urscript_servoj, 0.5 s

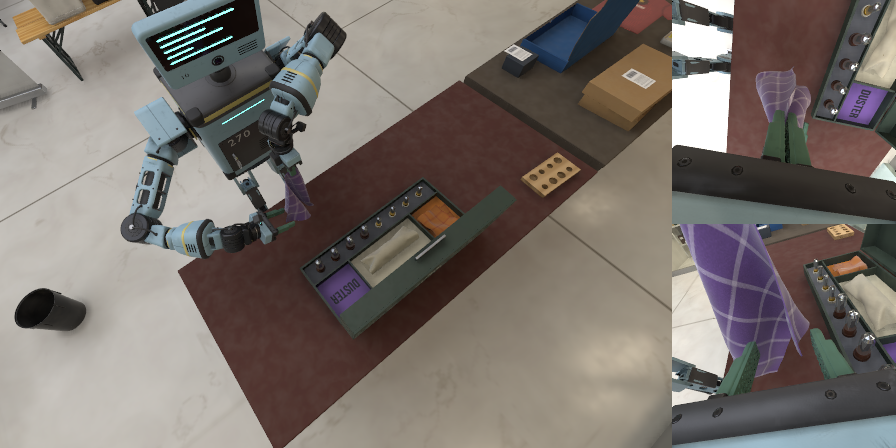R joints 76 53 -75 106 -50 43 -67, 441 -89 1031, 0 92 -40, 100 0 0, 60. L joints 148 9 -116 94 134 -75 -21, 401 3 1191, 0 0 -100, 100 0 0, 2. Torso joints 494. Base. Camera 1034 -203 2036, -40 21 -89, 60 79 -9
servoj([1.3185, 0.9235, -1.3081, 1.8460, -0.8808, 0.7523, -1.1667]) # right
rq_move(115) # right
servoj([2.5783, 0.1564, -2.0166, 1.6483, 2.3387, -1.3026, -0.3663]) # left
rq_move(251) # left
set_torso([0.494])
set_base([0.000, 0.000, 0.0000])

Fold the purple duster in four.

servoj([1.3500, 0.9004, -1.3034, 1.8255, -0.8841, 0.7669, -1.1347]) # right
servoj([2.5781, 0.1566, -2.0162, 1.6485, 2.3385, -1.3026, -0.3676]) # left
rq_move(254) # left
